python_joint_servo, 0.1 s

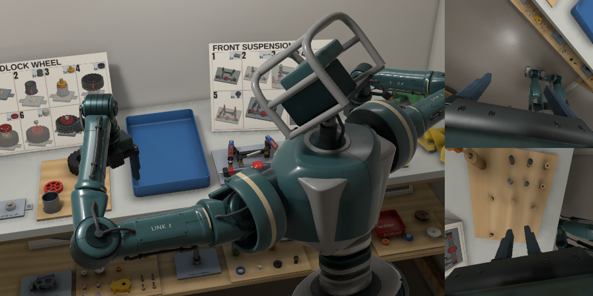R joints 67 97 -75 117 -91 81 -54, 320 -453 91, 1 0 -100, -97 26 0, 24. L joints 128 78 -96 113 111 -115 39, 339 372 308, 0 0 -100, 0 -100 0, 110. Torso joints 405. Base. Camera -733 849 1213, 65 -49 -58, -61 -79 -3
right.servo_j([1.162, 1.696, -1.301, 2.046, -1.588, 1.421, -0.950])
right.gripper.move(0.024)
left.servo_j([2.233, 1.354, -1.674, 1.964, 1.934, -2.010, 0.687])
left.gripper.move(0.110)
torso.move(0.405)
base.move(0.000, 0.000, 0.000)

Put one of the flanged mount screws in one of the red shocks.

right.servo_j([1.209, 1.833, -1.413, 2.026, -1.568, 1.352, -1.449])
left.servo_j([2.234, 1.351, -1.673, 1.961, 1.934, -2.011, 0.687])
